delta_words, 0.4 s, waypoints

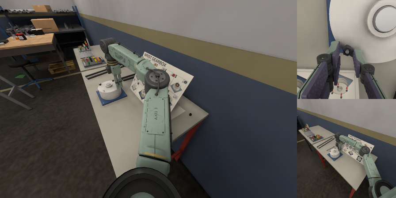R -211 394 589, 1 100 0, -57 0 82, 21. Base. Head -8 42. Camera 491, 0 67 74, 100 0 0

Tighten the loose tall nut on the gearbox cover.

R left 5 down 1 away 2 ccw 57 B500500500
